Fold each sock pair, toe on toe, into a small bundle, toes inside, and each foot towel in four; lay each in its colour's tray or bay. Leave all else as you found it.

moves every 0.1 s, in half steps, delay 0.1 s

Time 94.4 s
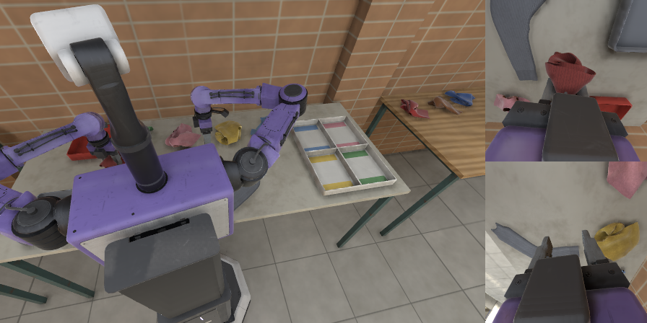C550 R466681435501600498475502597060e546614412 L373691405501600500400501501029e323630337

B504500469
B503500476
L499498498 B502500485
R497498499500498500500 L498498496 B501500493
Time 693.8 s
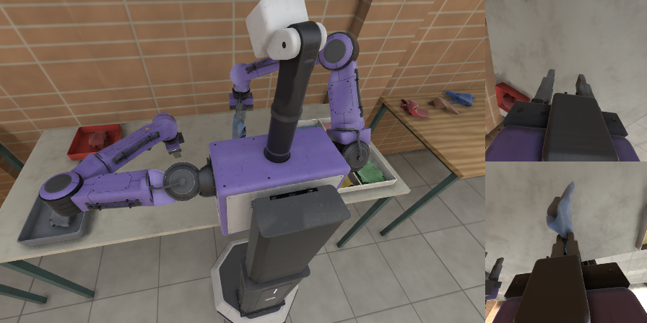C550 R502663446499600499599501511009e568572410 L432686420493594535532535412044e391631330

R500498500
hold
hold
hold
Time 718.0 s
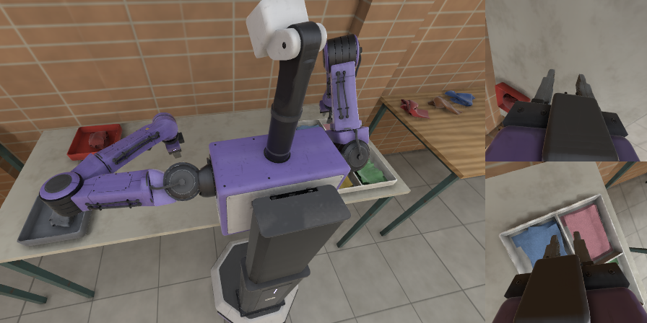C550 R616683492529581550594465502030e572576416 L432686420493594535532535412044e391632330

R495502524465446452500e510508513
R490508517460446456500e512510513
R485512511455444460500e514510514
R479514507454446467500e514510514
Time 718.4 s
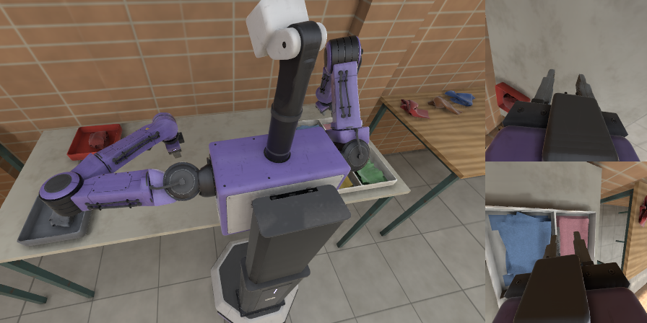C550 R615684496536582544577447536030e574578418 L432686420493594535532535412044e391631330

R473516502453446474500e516510513
R467520498451448481500e517512515
R461522494452448487500e519514514
R456522492453448496500e519514514
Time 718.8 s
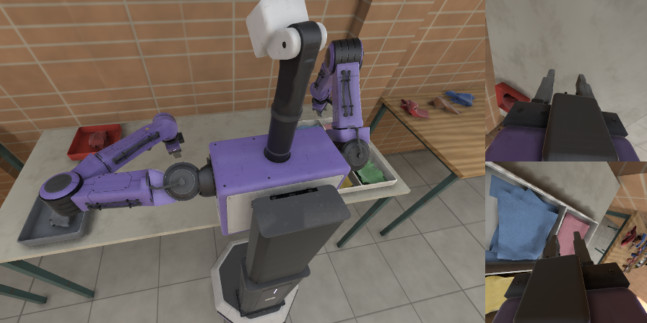C550 R610687496537587531551453571030e577580421 L432686420493594535532535412044e391631330

R453522491456448503500e521514513
R448520489458448509500e521514513
R444518490462450513500e521514513
R444514490466452516500e521514513
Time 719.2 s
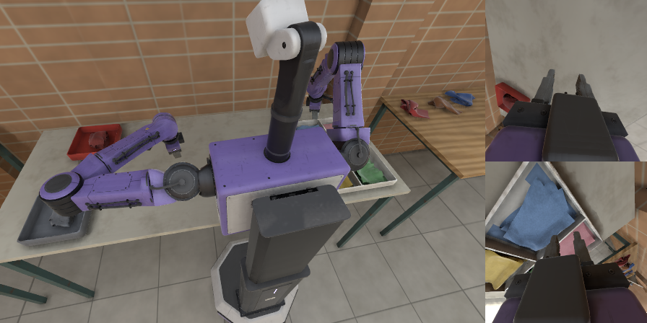C550 R602691494529594517526476594030e580582423 L432686420493594535532535412044e391632330

R444512490470454521500e518514512
R447510492474458521500e517512510
R450506495481462521500e516510508
R457502496484466519500e514510507
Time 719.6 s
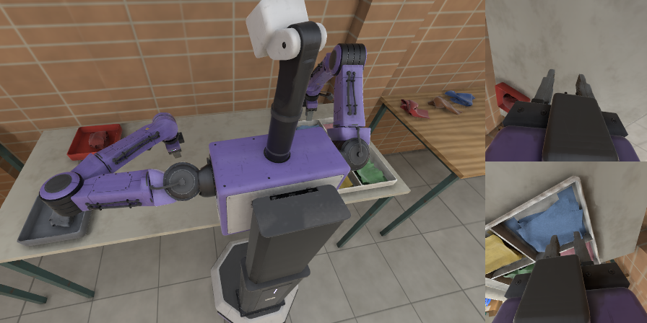C550 R592693493514599505501495600030e583584425 L432686420493594535532535412044e391632330

R464500496488470518500e511508506
R469500498491476515500e510506504
R476500499494482511500e508504503
R485500500497488508500e505504502
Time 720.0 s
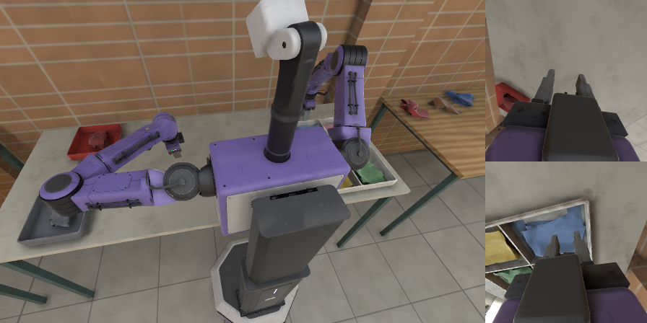C550 R586693492504600500483501599030e585586426 L432686420493594535532535412044e391632330

hold
hold
hold
R500512500500500500504
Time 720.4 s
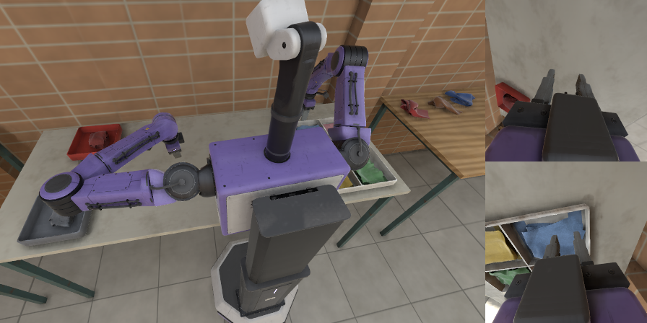C550 R584693492501600499479501598030e585586427 L432686420493594535532535412044e391632330

R500528500500500500508
R500544500
R499554498500500500504
R499556498
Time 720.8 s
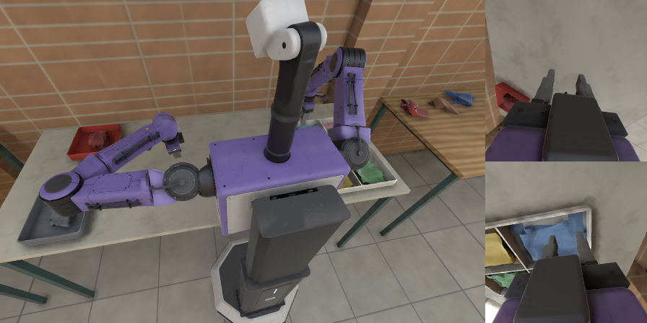C550 R584698492501600499479502598042e585588428 L432686420493594535532535412044e391632330

R501554497500500500504
R503548497
R502538499
R502524499
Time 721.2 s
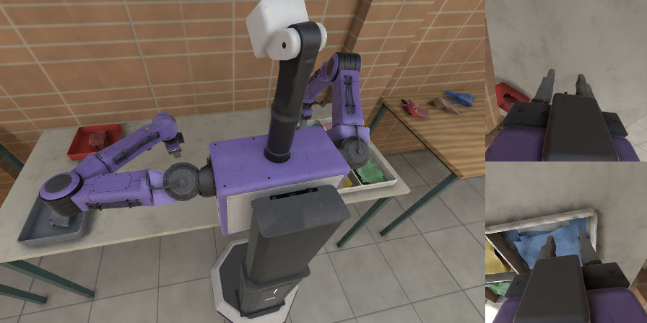C550 R584708492501600498479502598046e585595432 L432686420493594535532535412044e391632330

hold
hold
hold
R499510503500500500503
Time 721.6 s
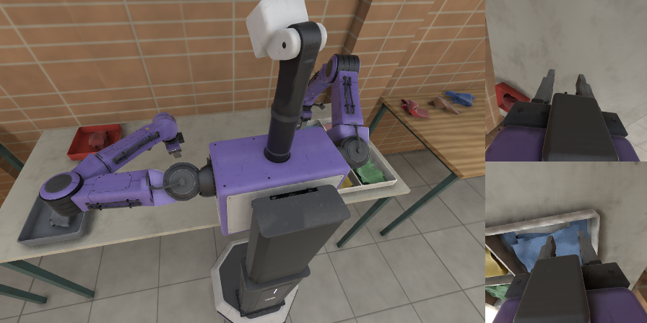C550 R584710492501600499479502598046e585596433 L432686420493594535532535412044e391632330

R500522504500500500495
R499532507
R499536507500500500494
R499532507
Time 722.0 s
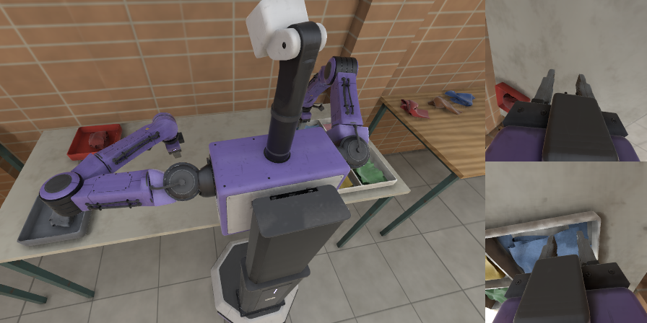C550 R584713492501600498479502598038e585598434 L432686420493594535532535412044e391632330

R500528504
R499522503
R498518501
R499516498
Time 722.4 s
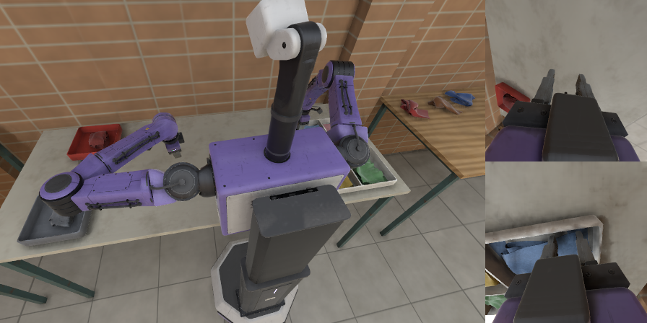C550 R584718493501600498479502598038e585602436 L432686420493594535532535412044e391632330

R499514498
R499510498
R499508498
hold
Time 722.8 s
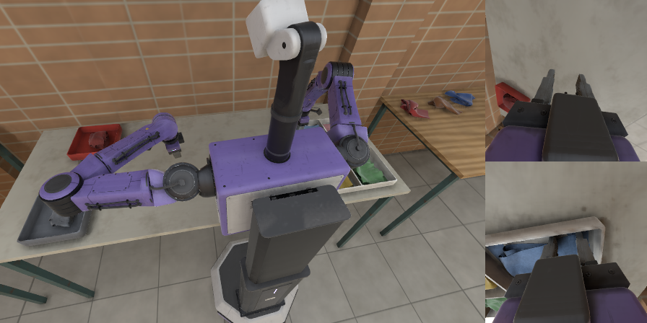C550 R584720493502600499479502598038e585604436 L432686420493594535532535412044e391632330

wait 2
R497506499
R497506499501500502493
hold
R500504500
R500504500499502503504
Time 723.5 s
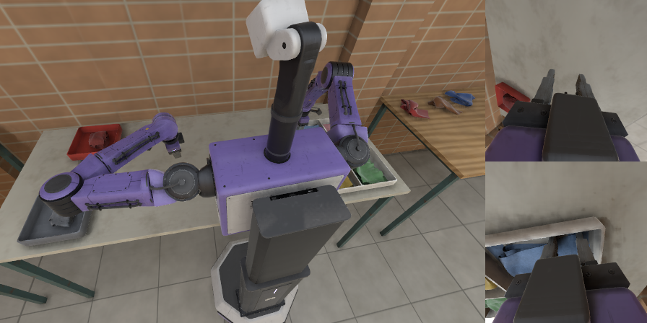C550 R584720493502600499479501598038e585604436 L432686420493594535532535412044e391632330

hold
hold
R500504500500500500500
R500504500500500500493
hold
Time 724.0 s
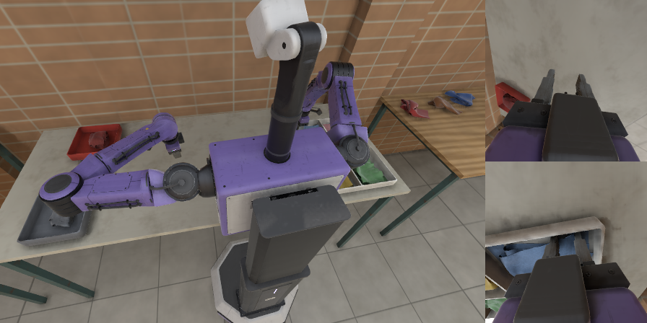C550 R584720493501600499480501598032e585604436 L432686420493594535532535412044e391632330

hold
hold
R500504500500500500495
hold
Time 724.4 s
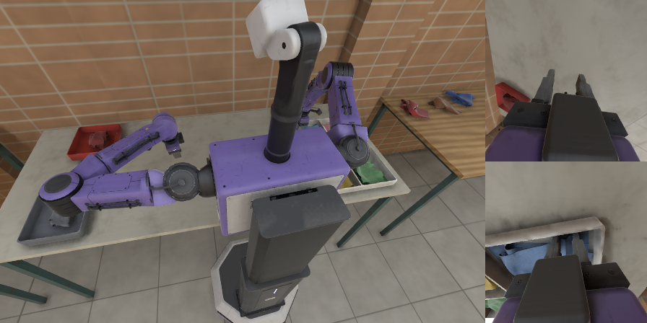C550 R584720493501600499480502598021e585604436 L432686420493594535532535412044e391632330

R500504500500500500494
hold
R500504500501500502495
hold
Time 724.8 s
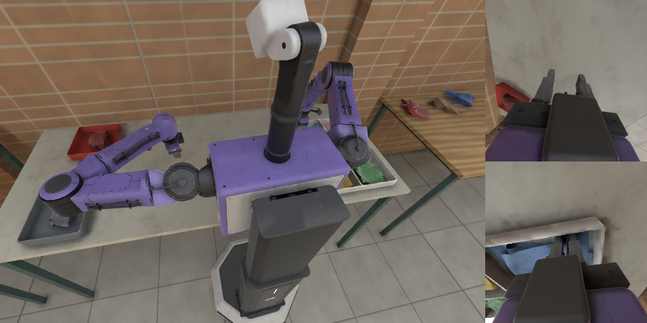C550 R584720493502600499480502598015e585604436 L432686420493594535532535412044e391632330

hold
hold
R500504500500500500496
hold
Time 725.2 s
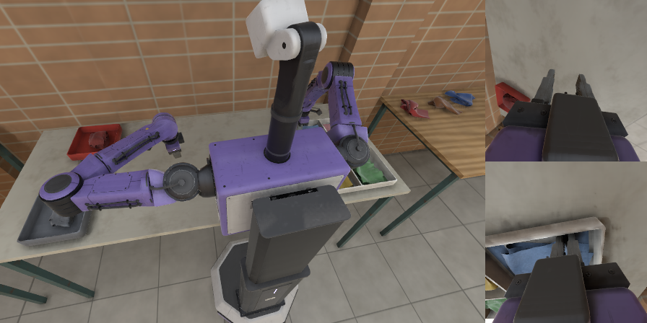C550 R584720493501600499480501598011e585604436 L432686420493594535532535412044e391632330

R501506502500500500503
R501504502
R501504502498500501495
hold
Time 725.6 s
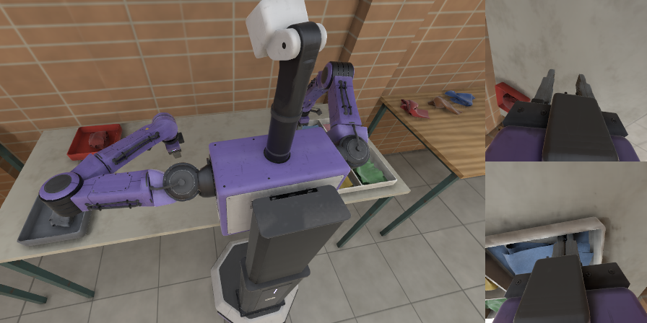C550 R584720493501600499480501598006e585604436 L432686420493594535532535412044e391632330

hold
hold
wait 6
R502496499
R505486496
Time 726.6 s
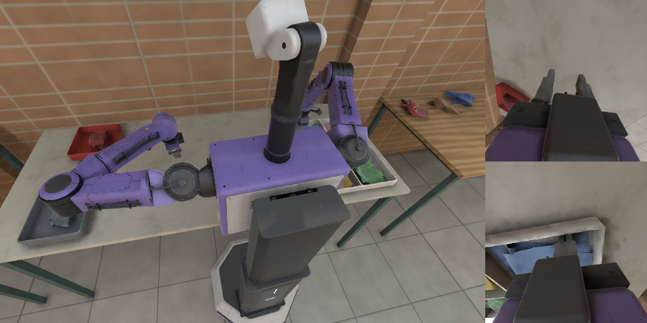C550 R584720493501600498480502598003e585604436 L432686420493594535532535412044e391632330

R507474495
R508464492
R507462491
R509462490
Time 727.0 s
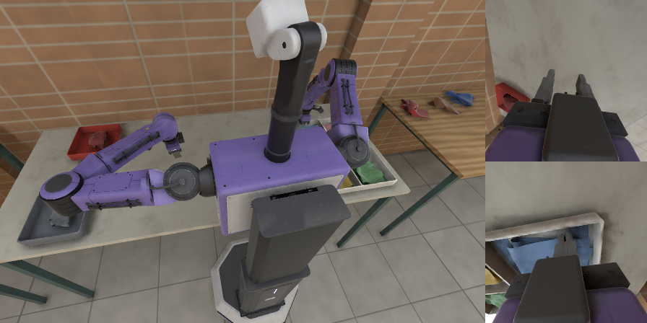C550 R585715492501600499480502598003e586601435 L432686420493594535532535412044e391632330

R508468492e497474488
R507474495
R504484498
R502492499
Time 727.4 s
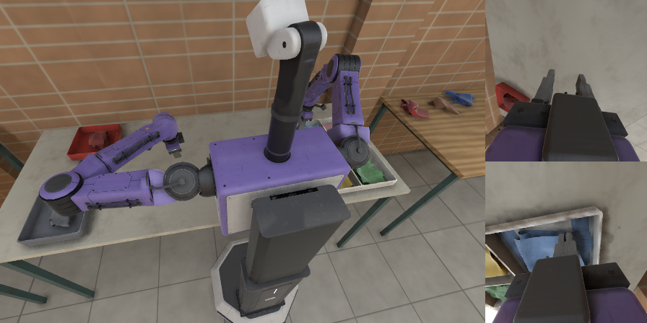C550 R586710491501600498480502598003e586596433 L432686420493594535532535412044e391631330

hold
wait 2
Re513500499
Re533502497
Re557506496
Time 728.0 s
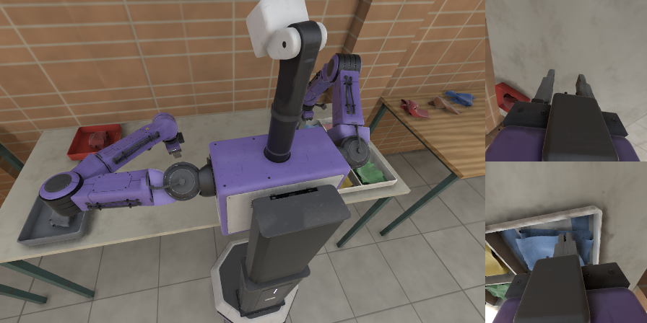C550 R586709491501600498480502598003e586595432 L432686420493594535532535412044e391631330

Re567510494
Re571516495
Re570520493
Re570526493
